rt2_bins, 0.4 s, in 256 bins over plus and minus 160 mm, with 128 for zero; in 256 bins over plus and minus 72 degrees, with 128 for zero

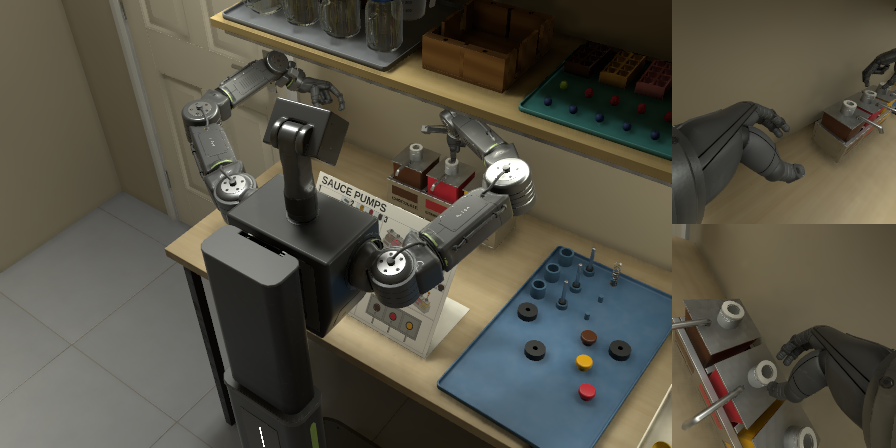R 623 -10 219, 0 0 -100, 90 43 0, 32, tips 13 17 104, 20 62 105, 6 62 105, -8 34 55, -18 33 50. L 580 359 243, -16 -62 -76, -97 26 0, 49, tips 13 -8 104, 20 -70 106, 5 -70 106, -8 -34 55, -18 -33 50. Base. Camera -767 -805 1391, 56 50 -66, 62 -78 -6

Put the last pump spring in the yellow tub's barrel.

0 126 68 125 129 128 126 155 128 128 128 128 128 128 128 128 128 128 128 128 128 128 128 128 128 128 128 128 128 101 128 128 128 128 128 128 128 128 128 128 128 128 128 128 128 128 128 128
